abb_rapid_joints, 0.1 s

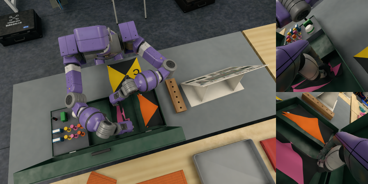R joints 117 10 -55 57 88 -90 -46, 617 21 82, 0 -7 -100, -1 100 -7, 0, tips 16 44 122, 22 56 125, 4 54 123, -13 52 122. L joints 118 39 -70 117 98 -73 -13, 431 9 78, 0 5 -100, 0 100 5, 0, tips 13 -38 124, 17 -52 126, 4 -49 125, -12 -47 121. Torso joints 257. Base. Camera 783 73 1022, -37 8 -93, 26 96 -2
T_ROB_R: MoveAbsJ [117.4,9.6,-55.4,56.8,87.8,-89.7,-46.4], vmax, fine, tool0;
T_ROB_R: g_MoveTo 0.0;
T_ROB_R: Set_thumb [16.1,44.2,122.4];
T_ROB_R: Set_index [22.2,56.3,124.9];
T_ROB_R: Set_middle [3.8,53.9,123.4];
T_ROB_R: Set_ring [-12.6,51.6,121.9];
T_ROB_L: MoveAbsJ [118.3,38.7,-69.9,116.6,98.3,-73.1,-12.9], vmax, fine, tool0;
T_ROB_L: g_MoveTo 0.0;
T_ROB_L: Set_thumb [13.4,-37.8,123.6];
T_ROB_L: Set_index [17.4,-51.7,125.6];
T_ROB_L: Set_middle [4.3,-49.2,125.1];
T_ROB_L: Set_ring [-12.2,-47.0,121.3];
Set_torso [257.4];
Set_base [0.0,0.0,0.0];

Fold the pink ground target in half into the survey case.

T_ROB_R: MoveAbsJ [116.1,7.3,-57.1,55.6,86.6,-86.7,-46.5], vmax, fine, tool0;
T_ROB_R: g_MoveTo 0.3;
T_ROB_R: Set_thumb [17.4,58.9,115.6];
T_ROB_R: Set_index [20.0,44.8,120.7];
T_ROB_R: Set_middle [4.0,51.9,122.5];
T_ROB_R: Set_ring [-12.6,51.5,121.9];
T_ROB_L: MoveAbsJ [115.7,42.0,-70.3,118.0,97.3,-72.3,-15.6], vmax, fine, tool0;
T_ROB_L: Set_thumb [17.5,-57.7,115.6];
T_ROB_L: Set_index [19.2,-37.0,119.6];
T_ROB_L: Set_middle [4.9,-42.9,121.9];
T_ROB_L: Set_ring [-12.1,-47.5,121.2];
Set_base [-0.1,0.2,0.0];
